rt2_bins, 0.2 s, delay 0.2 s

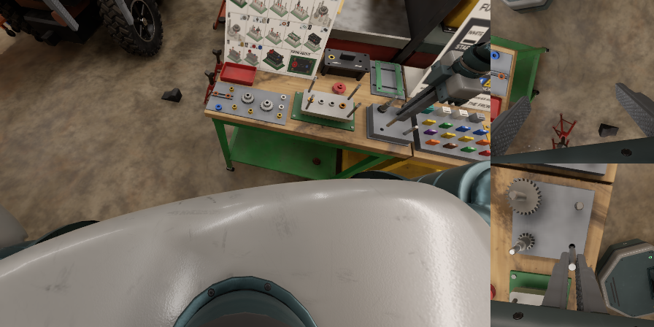R 353 -575 112, 0 0 -100, -91 41 1, 11. L 657 267 294, 0 0 -100, 0 100 0, 128. Head -10 69. Camera 109 -11 552, 35 -6 -93, -17 -98 0

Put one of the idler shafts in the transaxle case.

0 136 136 145 128 128 128 255 128 128 128 128 128 128 0 128 128
